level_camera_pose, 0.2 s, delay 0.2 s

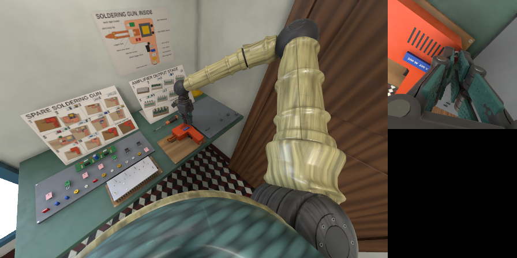R -38 582 612, 11 99 -7, 48 1 88, 8. Base. Head -27 47. Camera 1454, 0 73 68, 100 0 0
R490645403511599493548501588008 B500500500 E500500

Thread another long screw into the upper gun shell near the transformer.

R489645402508599488582500558006 E501500
